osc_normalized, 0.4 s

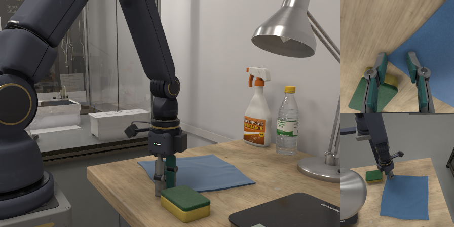R 436 107 897, 1 0 -100, 85 52 1, 34. Camera 90 -486 1192, 51 84 -18, 86 -52 0

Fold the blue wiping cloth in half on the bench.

[0.048, 0.027, 0.005, -0.001, 0.011, -0.002, 0.50]
